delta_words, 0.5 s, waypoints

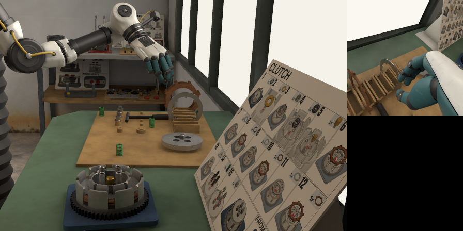R -20 230 1198, 30 95 10, 58 -10 -81, 13, tips 15 33 124, 24 60 125, 7 61 125, -10 41 66, -22 40 60. Base. Camera 1175, 1 28 96, 100 -4 0

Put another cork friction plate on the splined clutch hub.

R left 6 up 6 away 58 tipaway 11 cw 30 tipright 16 close 1t500500500i500500500m500500499r500500500l500500500 B500500500
